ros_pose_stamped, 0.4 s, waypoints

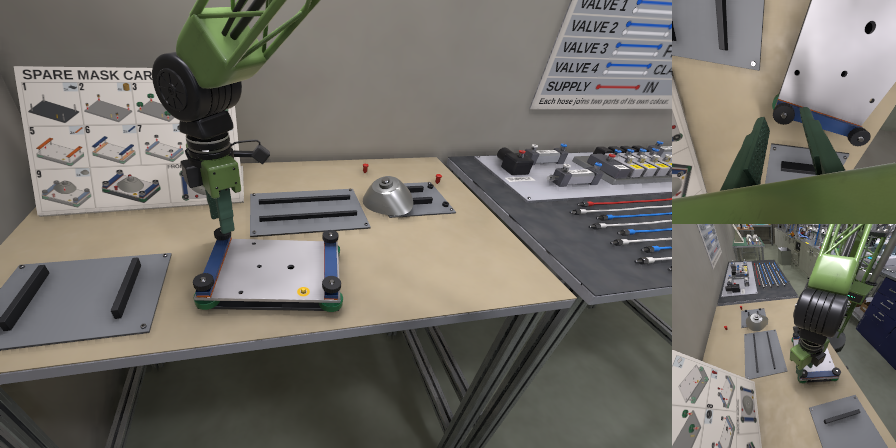R 950 232 72, 0 0 -100, -98 19 0, 41. Base. Camera 468 469 446, 54 -61 -58, -72 -69 6
pose: {position: {x: 0.9499, y: 0.2320, z: 0.0724}, orientation: {x: 0.637, y: -0.771, z: 0.000, w: 0.002}}
gripper: {position: 0.0408}
base: {forward: 0.0000, left: 0.0000, turn_left: 0.000}

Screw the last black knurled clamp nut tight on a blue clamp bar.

pose: {position: {x: 0.9507, y: 0.2353, z: 0.0433}, orientation: {x: 0.637, y: -0.771, z: 0.000, w: 0.001}}
base: {forward: -0.0001, left: 0.0000, turn_left: 0.000}
